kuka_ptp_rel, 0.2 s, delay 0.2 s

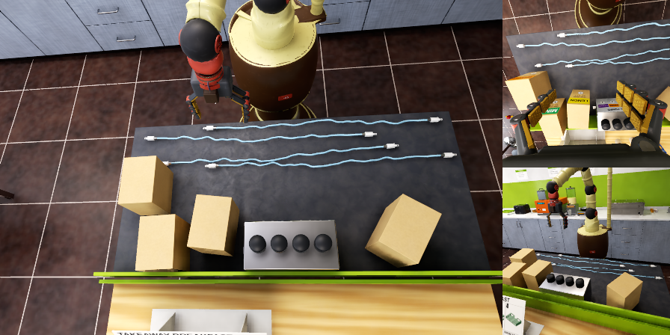R joints 30 -1 16 102 -2 61 -14, 456 -248 391, 2 -4 -100, 26 97 -4, 122. Torso joints 255. Base. Camera 940 -188 1148, -38 -2 -93, 22 97 -11

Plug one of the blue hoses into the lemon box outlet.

PTP_REL {A1 1.45, A2 2.61, A3 1.81, A4 -1.01, A5 -3.28, A6 -4.89, A7 13.33}
GRIP(65.0)
